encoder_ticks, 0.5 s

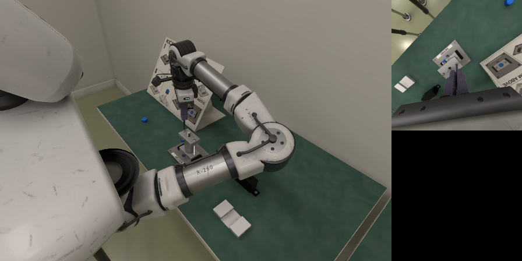R joints 27 105 -68 118 -65 101 -62, 553 223 180, 0 1 -100, 36 93 0, 4. Torso joints 579. Base. Camera 231 -327 669, 42 62 -66, 83 -55 1
2360,3246,1279,3393,1304,3199,1340,4,579,0,0,2048

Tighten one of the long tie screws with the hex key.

2356,3237,1283,3391,1301,3210,747,1,578,0,0,2048
